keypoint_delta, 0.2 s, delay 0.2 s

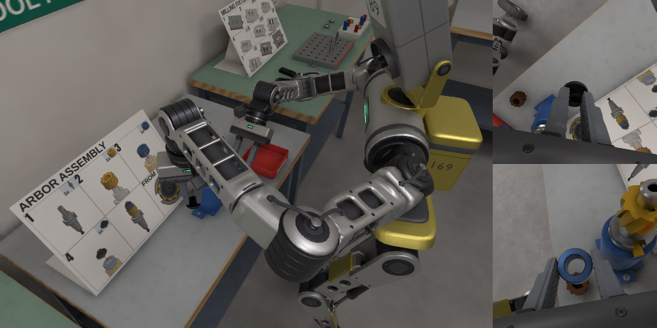R -11 671 693, -34 73 -59, -87 0 49, 38. L -111 564 476, 0 100 0, -99 0 -17, 15. Base. Camera 1642, 1 70 72, 100 -1 0

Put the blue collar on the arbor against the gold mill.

R451429498469500513499499507 L500500500515500503485500498
